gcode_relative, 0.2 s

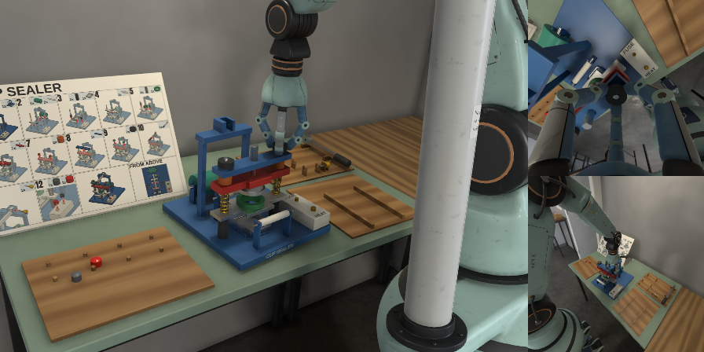R 406 30 194, 0 0 -100, -95 -30 0, 26, tips 0 -21 146, 19 10 146, -18 11 146. Base. Camera -325 650 571, 71 -57 -43, -60 -80 7

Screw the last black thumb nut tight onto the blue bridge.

G91 G1 X0.0 Y0.0 Z0.0 A0.0 B0.0 C0.0 S32.1
M100 (thumb) 0.0 -5.7 0.6
M100 (index) 5.6 2.8 0.8
M100 (middle) -5.4 3.4 0.8
